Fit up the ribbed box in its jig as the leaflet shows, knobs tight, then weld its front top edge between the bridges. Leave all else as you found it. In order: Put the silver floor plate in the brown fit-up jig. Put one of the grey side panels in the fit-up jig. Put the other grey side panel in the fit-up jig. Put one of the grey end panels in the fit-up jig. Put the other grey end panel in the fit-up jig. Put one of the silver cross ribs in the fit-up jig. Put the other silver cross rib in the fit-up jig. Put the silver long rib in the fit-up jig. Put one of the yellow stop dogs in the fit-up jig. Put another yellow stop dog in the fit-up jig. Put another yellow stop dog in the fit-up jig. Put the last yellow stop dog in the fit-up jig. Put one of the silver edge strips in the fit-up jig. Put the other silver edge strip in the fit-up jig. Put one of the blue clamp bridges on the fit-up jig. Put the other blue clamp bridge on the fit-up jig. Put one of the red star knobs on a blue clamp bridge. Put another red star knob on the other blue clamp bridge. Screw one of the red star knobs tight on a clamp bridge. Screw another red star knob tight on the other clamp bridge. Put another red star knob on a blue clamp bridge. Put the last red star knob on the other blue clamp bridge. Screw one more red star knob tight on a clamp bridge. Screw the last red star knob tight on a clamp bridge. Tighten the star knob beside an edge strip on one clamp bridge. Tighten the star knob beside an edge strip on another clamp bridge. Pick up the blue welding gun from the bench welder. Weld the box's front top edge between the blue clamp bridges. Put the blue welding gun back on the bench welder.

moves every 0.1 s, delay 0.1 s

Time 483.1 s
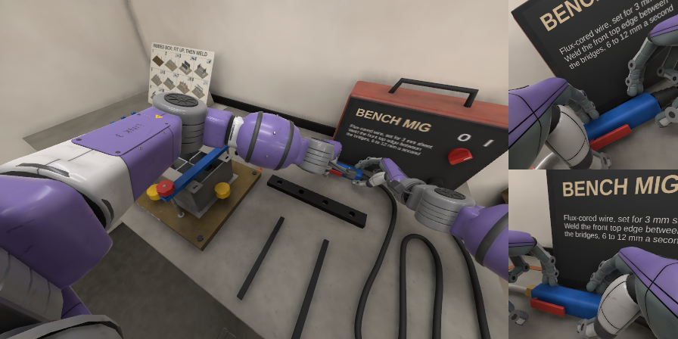C545 R582602343460576551549472582044t515518624i524575625m507581626r490540566e606544233 L562602354525595519451529418052t515486624i524420625m507418624r490460566e464545326

R501511504481499511500m498488499 L503512505481500511500
R502515504484500509500m498488499 L502515504484501509500
R502519504489500504500m497487500 L502519503489501506500m500503504
R501521501 L500522501m500500505
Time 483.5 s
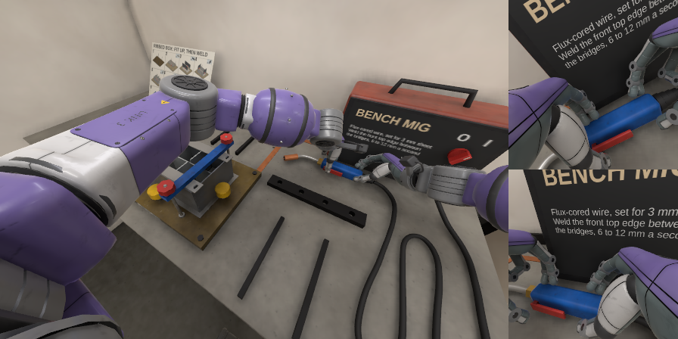C545 R583601345449579535552495585043t515518624i524575625m509577623r490540566e600526246 L563600356514599499448506415049t515486624i524421625m506423622r490460566e471538326

R499515500m498489499
L498522497i500494502m500494506
Li500492502m500492506
R498503500499500501500i499498500 Li500496501m500490507
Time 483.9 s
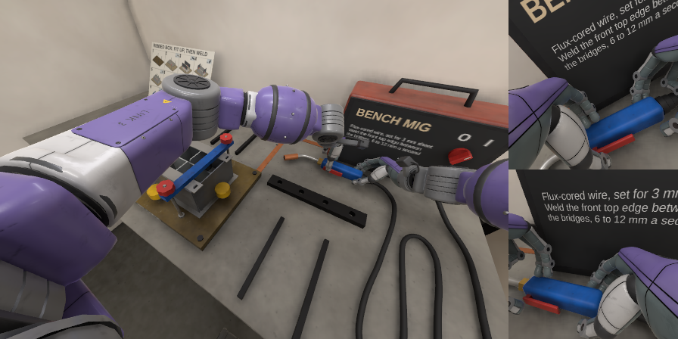C545 R583606345449580532552499585042t515518624i524577625m506574626r490540566e597526249 L564600357513599497448505415045t515486624i523423625m506428622r490460566e471538326

Ri499498500 Li500500499m500487507
Li500502499m500485508
R498499501500500500500i500498500m500493498 L497520497496501502500m500483508
R497490501503502498500 L497518498497503501500m500482508
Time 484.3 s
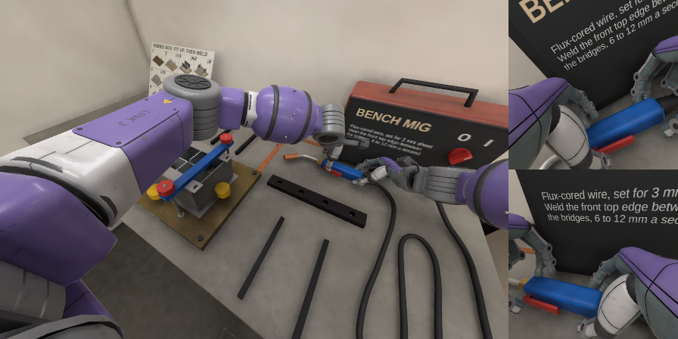C545 R583606345449580532552500585041t515518624i523576625m506574626r490540566e597526249 L564600357513599497448504415047t515486624i523420625m506428622r490460566e472538326

R496482502505504497500i500498500m500494498 L497515499499504500500m500481507
R496478502506505497500 L497512499499505500500m500480507
R497485502504504498500 L498514500499504500500m500479506
R499499502502502499500i500501500m501496498 L499520501m500478505
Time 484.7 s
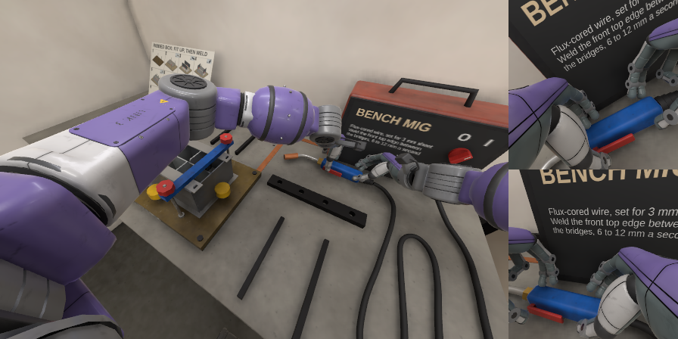C545 R582600345453580538556493583040t515518624i523574626m505573625r490540566e601526244 L563600356514599499444507418047t515486624i523420625m506427624r490460566e469538326

R501510502m501503500 L499525501497501501500m501478504
R502515502m501506501 L499530500m501476504
R501514501m500508503 L497532498m501475505
R499513498m499509504 L496530495m501474506
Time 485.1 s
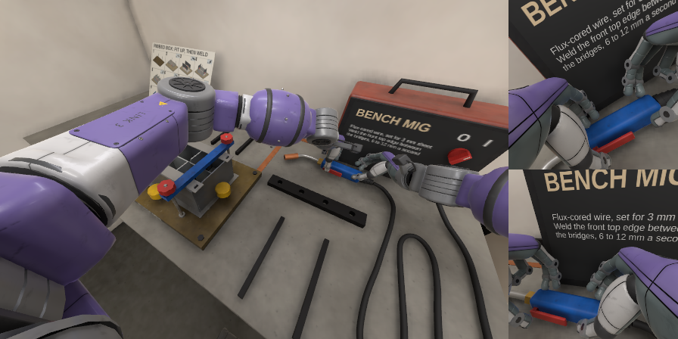C545 R582600346455579541557490581038t515518624i523575626m507568622r490540566e603529243 L564601357516599501442510419047t515486624i523420625m506427622r490460566e469540327

R497513495m499510505e503505496 L494529493e499507499
R496513494m498509505e503505495 L494529492
R497515497496500503500m498507504e498497503 L495530494492500505500m501480507
R499519501491500506500e489487517 L498533498487500508500i500505500m501484507
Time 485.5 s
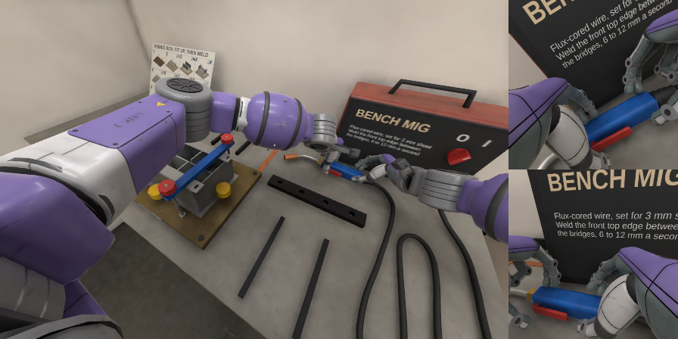C545 R581600344456579543558489581042t515518624i523575626m508576624r490540566e604531240 L562601355517599503443512419053t515486624i524416625m506419621r490460566e468540327

R502523505489500507500m497503503 L501536501485501509500i500508500m501487508
R503527506 L501539502487501508500i500509500m501489508
R503505505500500500500m496503505 L503505505499500500500t500502500i500505500m501486508
L502505503500500500500m501485508
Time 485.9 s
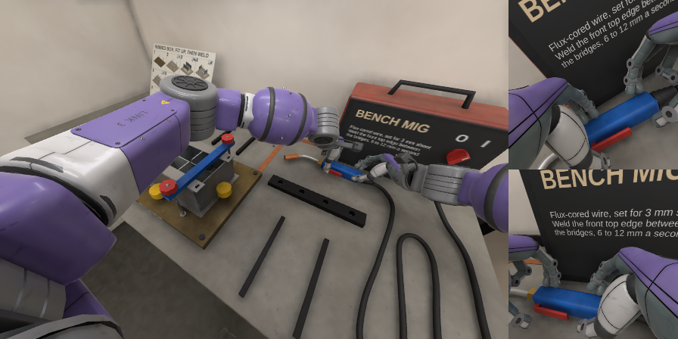C545 R582600345452579539558496581041t515518624i523575626m508574622r490540566e602526246 L564601357513599497443505418051t515486624i524419625m506422621r490460566e471539327

Rm496507506 Li499500500m501484506
Rm496508504 Li500497500m499505499
Rm497509504 Lm499510497
Rm498509503 L501505501i501496500m499510497
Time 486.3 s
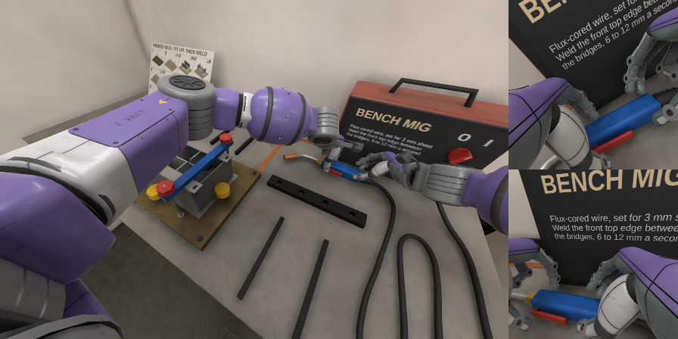C545 R581598344453579540558493581040t515518624i523575626m506573626r490540566e602527242 L563601356514599499443507418058t515488624i523421625m507408629r490460566e469538326

Rm498509502 Li500496500
R500508500m499510502 L501503501t500498500i500500501m500501499
R500504500 L501500500t500493500i500502501m500503499r500500499
R501504502500500499500m499510502 L501498502502500499500t500492499i500503500m500504499r500500497
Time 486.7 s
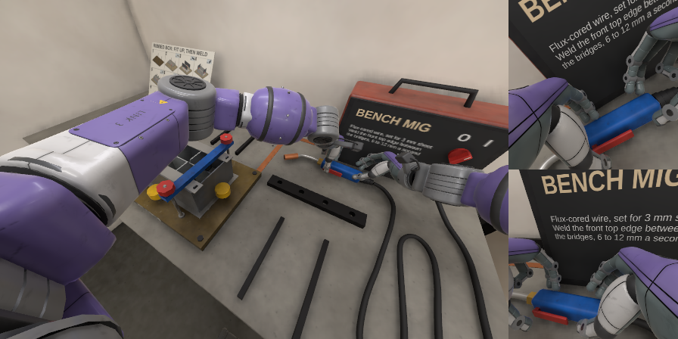C545 R581598344453579540558493581041t515518624i523575626m505574626r490540566e602526242 L563601356514599498443506418055t515488624i523421625m506415626r490460566e469538326

R503507505504500495500 L503498505506501496500t500493499i500504499m500505499
R503505505506500494500m501497498 L503499505507501495500t500504500i500497500m500503500r500500501
R503503502m502493498 L502499502504501497500
Rm502493498
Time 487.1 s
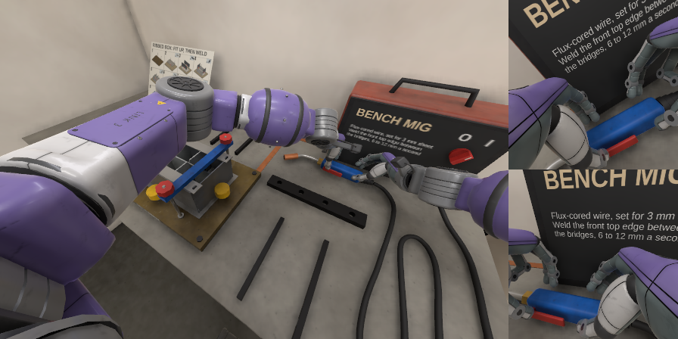C545 R582600345457579543558487581045t515518624i523575626m504582628r490540566e603531240 L564600357517598504442513419044t515481624i523424625m506420625r490460564e467539326

Lt500502500i500499500
hold
R500501500 L499503500
R499504500501500500500 L499507500501500500500
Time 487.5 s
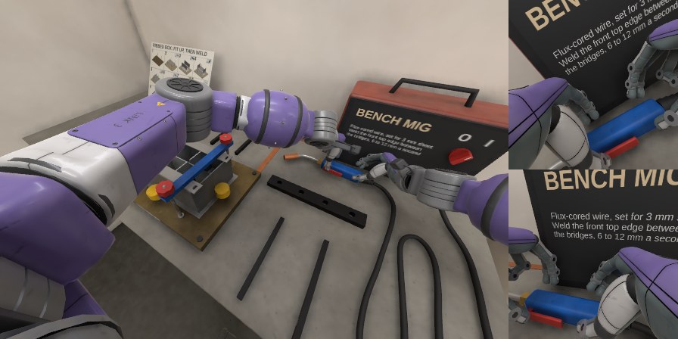C545 R582600346458579544558486580042t515518624i523575626m506575626r490540566e603532240 L564600357518598504442514420051t515486624i523420625m506420625r490460566e467539326

R499506500 L499510499
R500507500501500500500 L499511499
R499504498 L498508497
R496503495 L496504495
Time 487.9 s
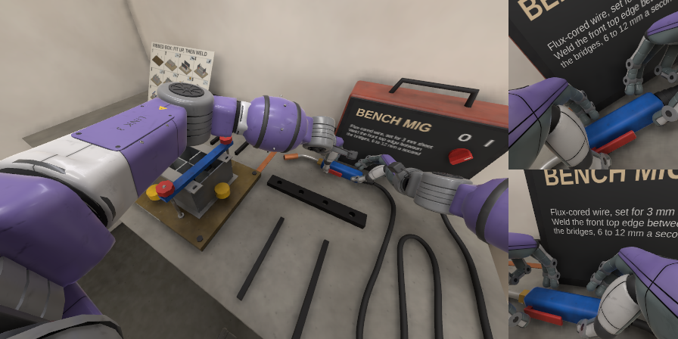C545 R582602346458579545558485580042t515518624i523575626m506575626r490540566e603535239 L563603357518598505442515420051t515486624i523420625m506420625r490460566e467541326

R494501492 L495501492501500499500
R495501491 L495501491
R496502493498500501500m500499499 L497501494498500501500
R498503498495500504500m500498499 L499502499494500505500
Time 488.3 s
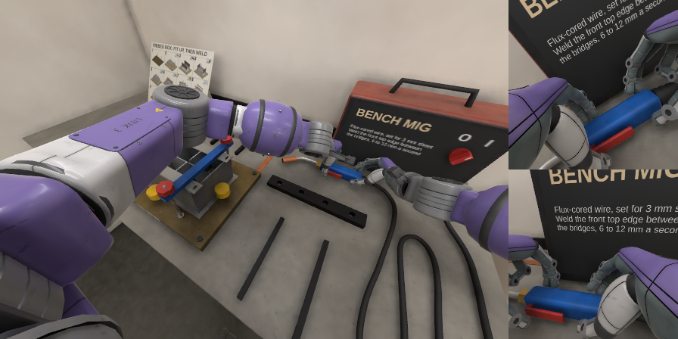C545 R580603343458579545558485580043t515518624i523575626m507578626r490540566e605537237 L562604354519598506442516420051t515486624i523420625m506420625r490460566e465543326

R500503502492500506500m500497499 L501502502492500506500
R501504502491500507500i500499500m500496499 L502502503491500507500
R502505503492500505500 L503502503493500505500
R503507503m499496499 L503503504
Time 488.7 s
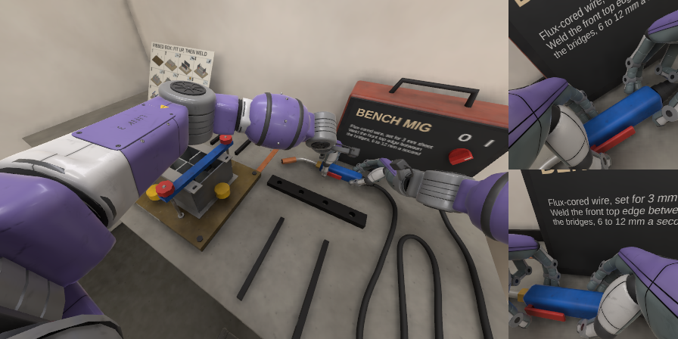C545 R580604343451579537558498581043t515518624i524576626m507577625r490540566e602530241 L562605354511599495442502419051t515486624i523420625m506420625r490460566e468541326

R502507502 L502504503
R501505501 L501503502500500500500
Rm500499500r500500501
R500502500
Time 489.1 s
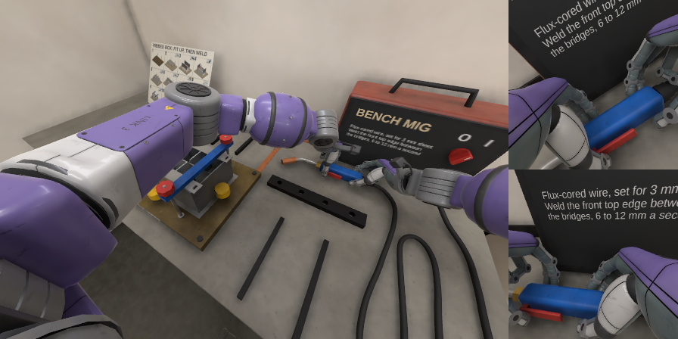C545 R581606344451580535558500581041t515518624i523575626m506574624r490540565e600528245 L562606355510599493441500419051t515487624i523420625m506420625r490460566e471541325

Rm500501501
R501502501500498500500 L499500499500498500500
R502504502500494500500 L499500498500494500500
R502504502501493500500m500501500r500500502 L499500498500493500500
hold
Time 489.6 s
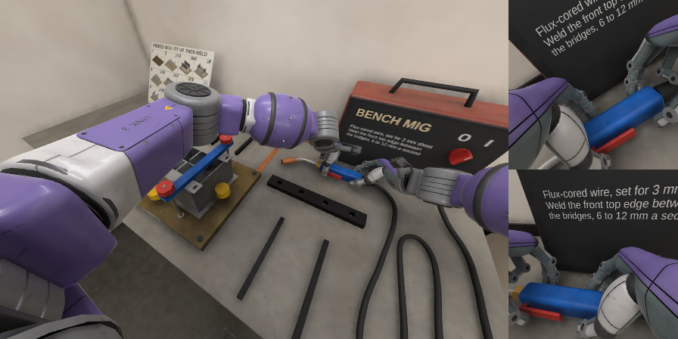C545 R581606344450580533556500583041t515518624i523575626m506575625r490540565e599527246 L562606355510599493444500417051t515487624i523420625m506420625r490460566e471541325

R500503500500498501500 L500500499
hold
hold
hold
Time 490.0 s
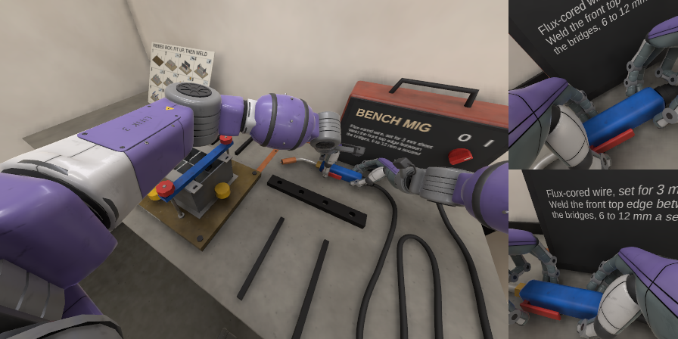C545 R581606344448580531552500586042t515518624i523575626m506576625r490540565e598526247 L562606354510599494447500415051t515487624i523420625m506420625r490460566e471541325

Rt500505500i500495500m500495500r500500501
hold
Rt500505500i500494500m500495500
Rt500504500i500494500m500495500
R500502500t500501500i500494500m500495500
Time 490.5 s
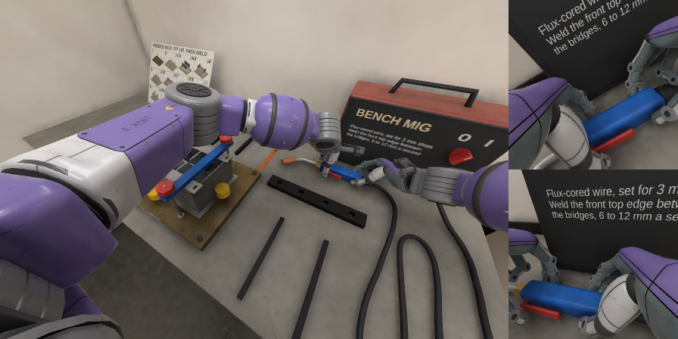C545 R581606344448580531552500586033t515523624i523570626m506571625r490540565e598526247 L562606355510599494447500415051t515487624i523420625m506420625r490460566e471541325

Ri500498500m500499500
Rt501515496i499492497m500494497r500501499
Rt502530490i498486495m500488494r500500497
Rt504538485i498481494m500483493r500500497
Rr500500497 L500500500500499500500
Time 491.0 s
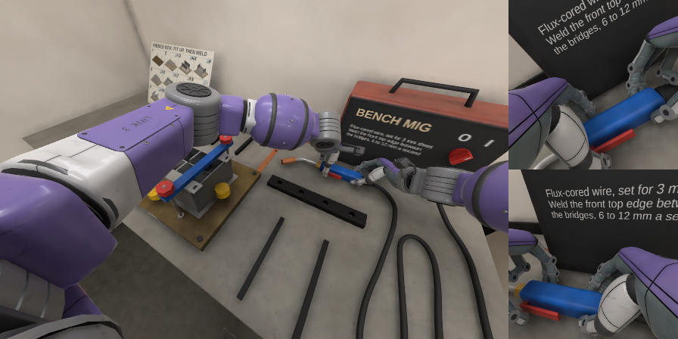C545 R581606344448580531552500586029t515524624i524568625m506568625r490541564e598526247 L562606354510599494447500415051t515487624i523420625m506420625r490460566e471541325

Ri498481493r500500497
hold
Ri497480493m498483493r500501497
hold
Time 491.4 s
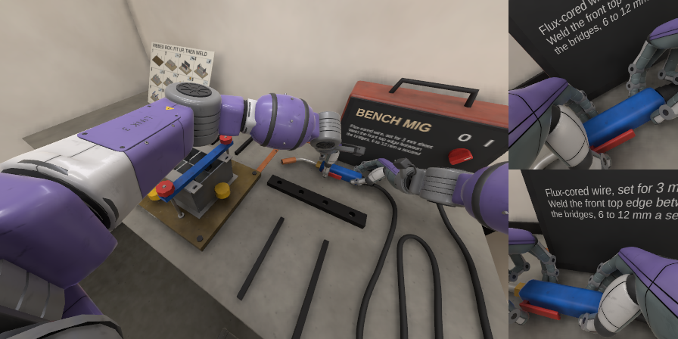C545 R581607344448579531552500585027t516525624i525568625m507568625r490540560e598527247 L562606355510599494448500414051t515487624i523420625m506420625r490460566e471541325

hold
Rr500501498 Lt500495500i500505500m500505500
hold
Lt500495500i500505500m500505500
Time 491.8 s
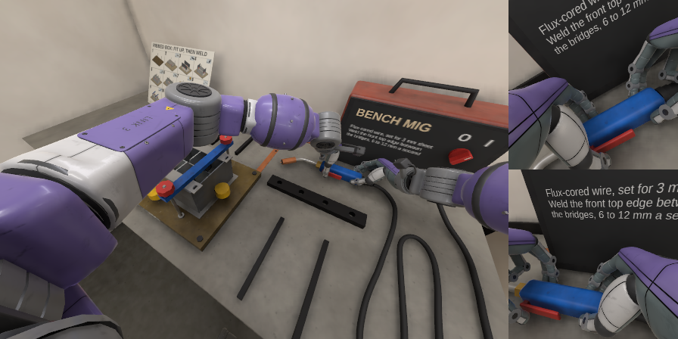C545 R581606344448579531552500586027t516525624i524568625m506568625r490542557e598527247 L562606355510599494448500414047t515484624i523422625m506423625r490460566e471541325

Lt500496500i500505500m500505500
Lt500501500i500502500m501500500
Lt500497500m500502500
Lt501492499i500503499m500503499r500500498
Lt501488498i500505499m499506498r500500497
R500500500 L500499500
R499498499 L499497499t501489498i499507499m500507498r500500497
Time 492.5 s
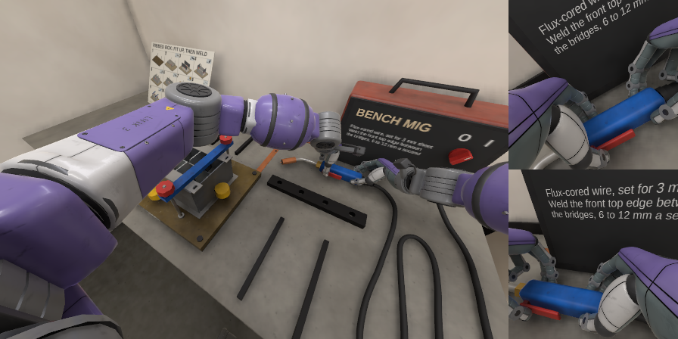C545 R581606344448579531552500586027t516525624i524568625m506568625r490542557e598527247 L562606355510599494448500414040t515481624i524426625m506426625r490460564e471541325

R498491497 L498490497r500500497
R497480494t503529489i497484495m500486495r500501499 L497479495
R496469492t503527491i498485496m500487496 L496469493t500488498i500506499m500506499r500499497
R494462490 L494462491e489478503
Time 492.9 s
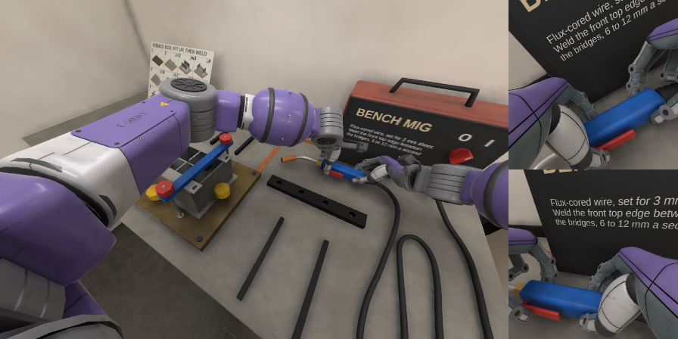C545 R580601342448579531552500586028t515525624i523568625m506568625r490543556e598523245 L561601353510599494448500414040t516482624i523426625m507426625r490460560e469539325

R493460488t504531489i498482495m500485494 L493459488e490476503
R492459485t504534487i497480494m499483493 L492458485r500499497e489476502
R491463479t505536485i497480493m499482492 L492462480e491479501
R491466474 L492466475
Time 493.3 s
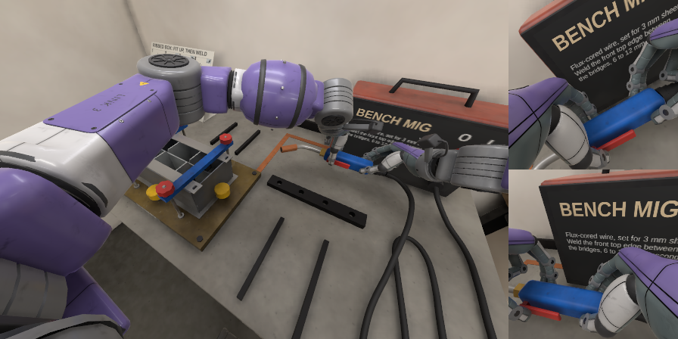C545 R577585337448579532552500585028t515525624i523568626m506569625r490543556e599509240 L558585348511599494448501414040t515482624i524427625m507427625r490458557e465531327

R491473469i498480493 L491471470
R491475466 L490473467
R490477465e507484465 L490476465
R490478465e507489464 L490477465
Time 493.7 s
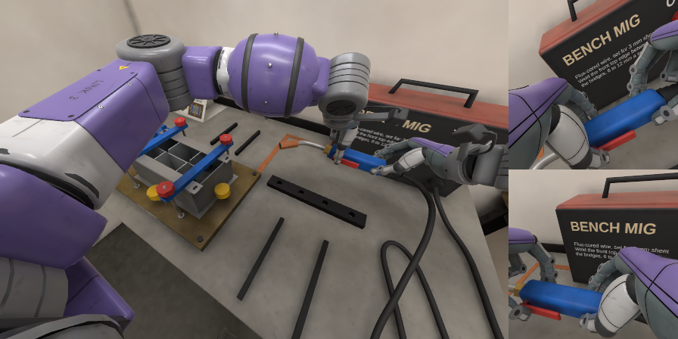C545 R574574325448579532552499585027t515525624i524568625m506568625r490543556e601499228 L555573335511599495448501414040t515482624i524427625m507427625r490458556e461525327

R490478463e507491461 L490477464e498483498
R490478464e506493461 L490477464e500482497
R490480466e505496463 L491479467e501484497
R492484472e503499469 L493483473e502488497
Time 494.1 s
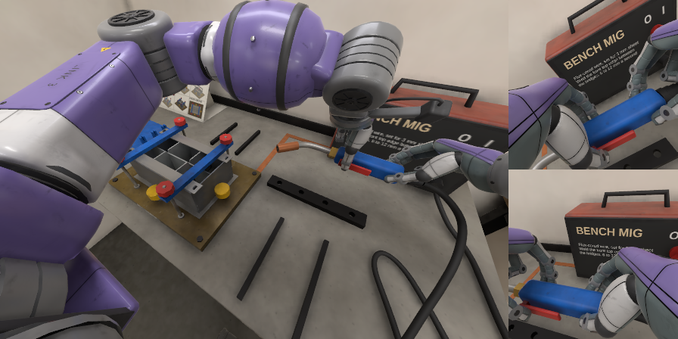C545 R570565310448579532552499585027t515525624i524568625m506568625r490543556e605496212 L550564320511599495448501414040t515482624i524427625m507427625r490458556e460518326

R494489482e502500479 L495488482e502491498
R497495491e500500491 L497494491
Re499498498
hold
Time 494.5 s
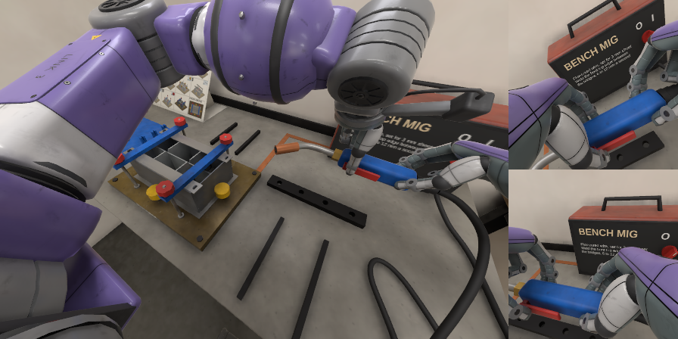C545 R568561304448579532552500585027t515525624i524568625m506568625r490543556e606497202 L549560314511599494448501414040t515482624i524427625m507427625r490458556e460514325

hold
hold
L500499500 B497503498
B494506496
B490509494
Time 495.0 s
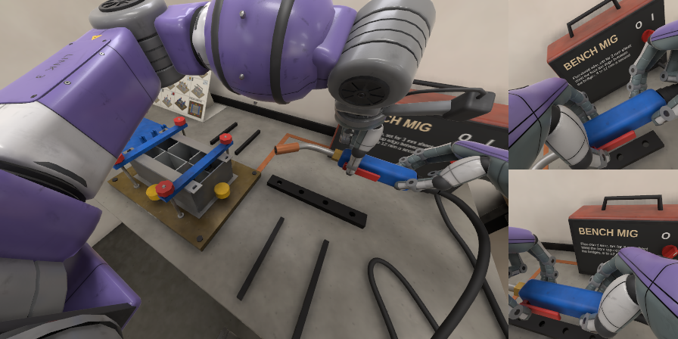C545 R568561304448579532552500585027t515525624i524568625m506568625r490543556e606496202 L549560314510599494448500414040t515482624i524427625m507427625r490458556e460514325

B487512493
B483515491
B480518489
B477521487
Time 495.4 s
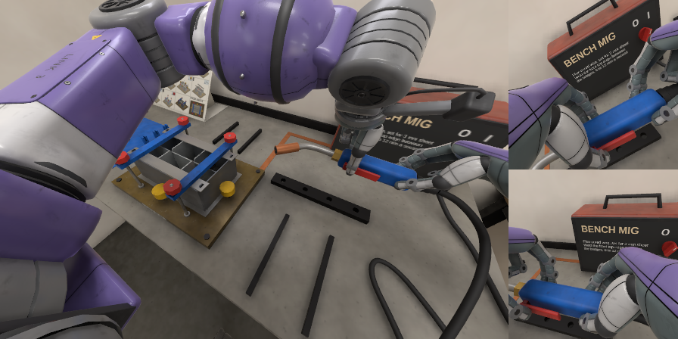C545 R568561304448579532552500585027t515525624i524568625m506568625r490543556e606496202 L549560314510599494448500414040t515482624i524427625m507427625r490458556e460514325

B475524485
B472526483
B469528482
B466531481
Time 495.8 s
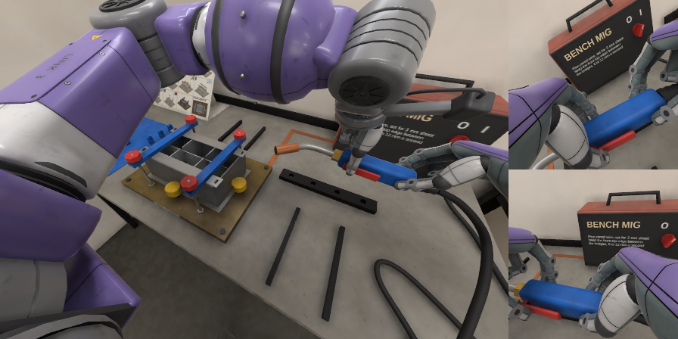C545 R568561304448579532552500585027t515525624i524568625m506568625r490543556e606496202 L549560314510599494448500414040t515482624i524427625m507427625r490458556e461514325

B465533480
B463535478
R499500500499500500500 B461537476
B460538476
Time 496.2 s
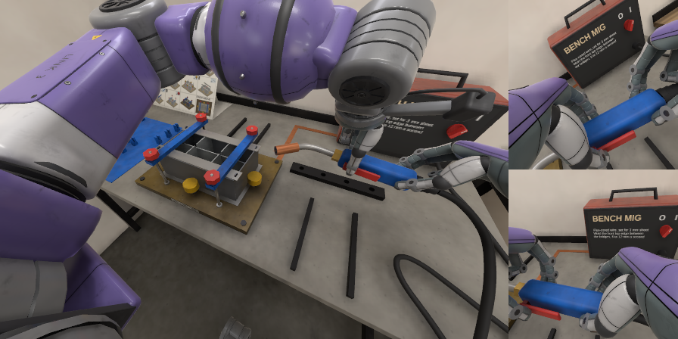C545 R568561304448579532552500585027t515525624i524568625m506568625r490543556e606496202 L549560314510599494448500414040t515482624i524427625m507427625r490458556e460514325

R499499499t506536485m499483493 B458539476
B456541475
B456542474
B455544473
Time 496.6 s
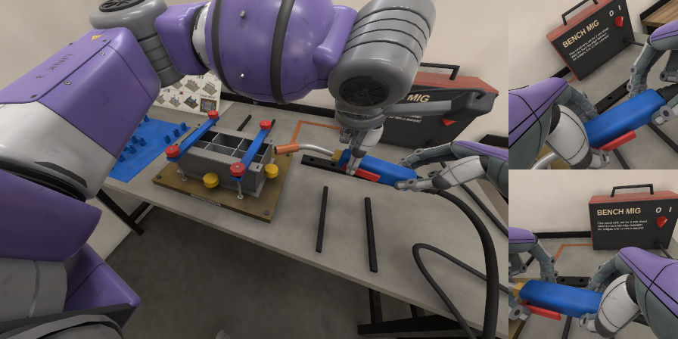C545 R568561304448580531552500585027t515525624i524568625m506568625r490543556e606496202 L549560314510599494448500414040t515482624i524427625m507427625r490458556e461514325

B455544473
B455542474
B455542473
B456542474
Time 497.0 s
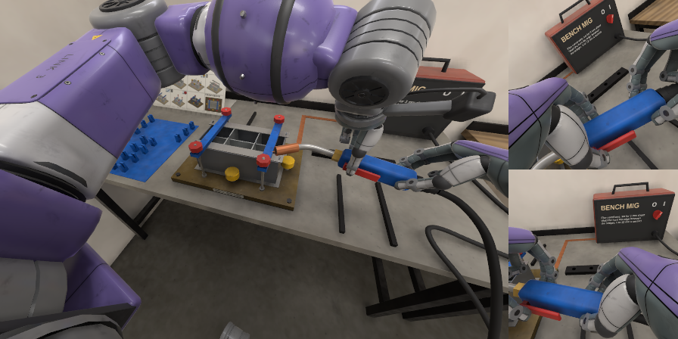C545 R568561304448580531552500585027t515525624i524568625m506568625r490543556e606496202 L549560314510599494448500414040t515482624i524427625m507427625r490458556e461514325

B456542474
B456542474
B456541475
Lt500487498i499504500m499503499r500499500 B458539476
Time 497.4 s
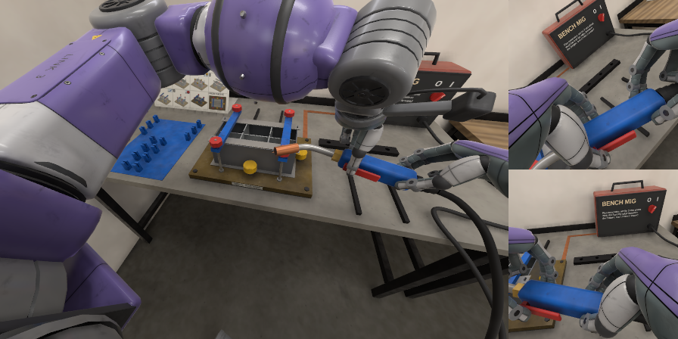C545 R568561304448580531552500585027t514525624i524568625m506569625r490543556e606496202 L549560314510599494448500414040t516483624i524427625m507428625r490458556e461514325

Rt508536485i497480493 B459538476
B462535478
B465534479
B466532480
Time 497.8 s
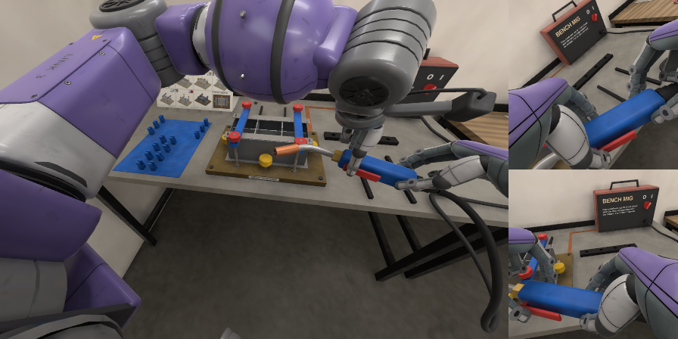C545 R568561304448580532552500585027t514526624i524568625m506569625r490543556e606496203 L549560314510599494448501414040t516483625i523428626m506428625r490457556e461514325

B468530481
B471527483
B474525484
B476522486
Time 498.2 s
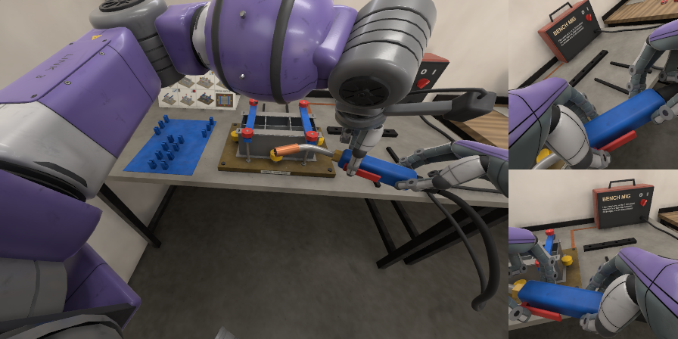C545 R568561304448580532552500586027t514526624i523568625m506569625r490543556e606496203 L549560314510599494448501415040t516483625i523428626m506428625r490457556e461514326

B479519488
B482516490
B486513492
Rt509536485m500482493 Lt498486497i500503499 B489510494
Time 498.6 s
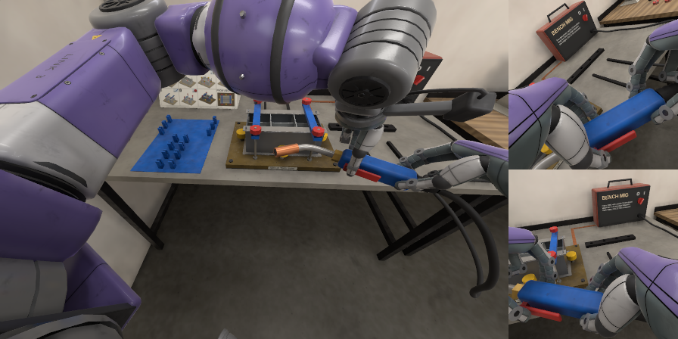C545 R568561304448580532552500586027t514526624i523568625m506569625r490543556e606496203 L549560314511599494448501415040t516483625i523428626m506428625r490457556e461514326

B492507496
B496504497
hold
hold
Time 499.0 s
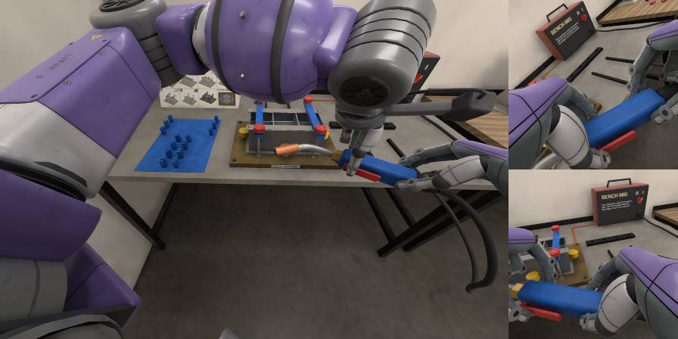C545 R568561304448580532552500586028t514526624i524568625m507569625r490543556e606496203 L549560314511599494448501414040t516483624i523428625m506428625r490457556e461514325

hold
hold
hold
R498497502502499497500t510536484 L498497503503500497500
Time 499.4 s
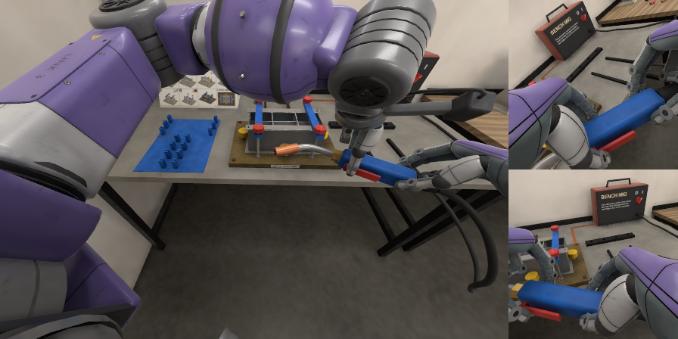C545 R568561304448580532552500586028t515526624i524568625m507569625r490543556e606496202 L549560314510599494448500414040t516483624i523428625m506428625r490457556e460514325

R497494506505499494500 L497496506506500494500
R495491508507500491500e508519503 L495494509508500491500
R494489510509500490500e510523503 L494494510509500489500
R494489510510500489500e508521505 L494494511510499489500
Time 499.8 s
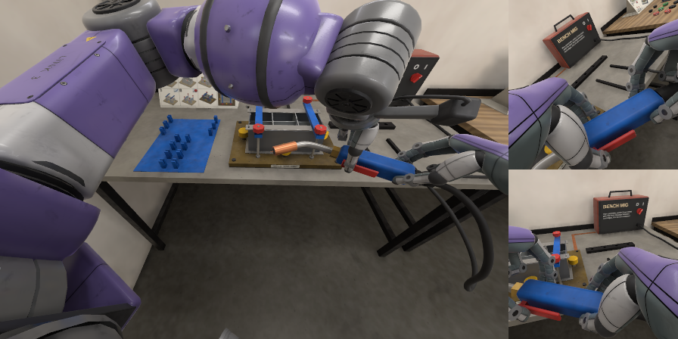C545 R567559306454581536551490586027t515526624i524568625m507569625r490543556e608500203 L548558316518598501449511415040t516483624i523427625m506428625r490457556e457515326

R494489510511499489500e505518508 L494494511511499489500
R493488510511500489500e505517509 L494494511511500488500
R493488509511500489500e503511509 L494494510511500488500t497487498m501502500
R493489509511500489500e501508511 L493495510510500488500
